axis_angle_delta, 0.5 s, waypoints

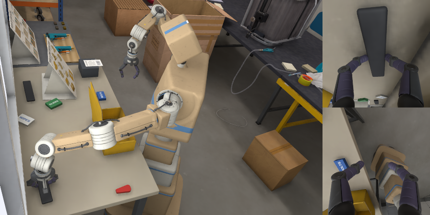R 319 -271 926, 0 0 -100, -94 -34 0, 59, tips 0 -38 146, 0 37 146. L 458 541 815, 15 -21 -97, 80 60 0, 37, tips 0 28 144, 0 -26 145. Base. Camera 42 1213 1942, 1 -78 -62, -96 -18 21

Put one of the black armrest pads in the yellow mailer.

right position: 0.0 0.0 0.0; gripper: 5.9; thumb: 0.0 -0.1 0.0; index: 0.0 0.0 0.0
left position: -0.7 0.1 1.9; rotation: -0.50 0.86 -0.10 0.2; gripper: 2.3; thumb: 0.0 -3.0 -1.1; index: 0.0 4.0 -1.9
base: 0.0 0.0 0.0
